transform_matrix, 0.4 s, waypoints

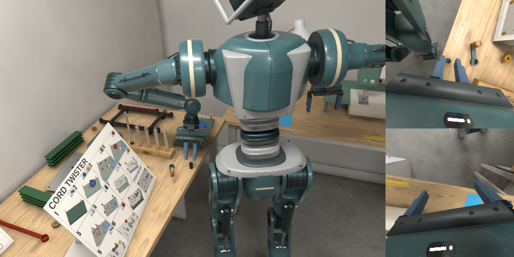R 273 -332 149, 0 0 -100, 0 100 0, 110. L 121 249 58, -41 11 -91, 25 97 0, 24. Base. Camera -903 210 869, 84 2 -55, -3 -100 -7
right matrix: -1.000 0.001 0.001 0.273 0.001 1.000 0.001 -0.332 -0.001 0.001 -1.000 0.149; gripper: 0.110
left matrix: -0.876 0.254 -0.411 0.121 0.229 0.967 0.110 0.249 0.425 0.002 -0.905 0.058; gripper: 0.024
base: 0.000 0.000 0.000

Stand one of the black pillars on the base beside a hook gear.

left matrix: -0.876 0.254 -0.411 0.122 0.229 0.967 0.110 0.248 0.425 0.002 -0.905 0.022; gripper: 0.026
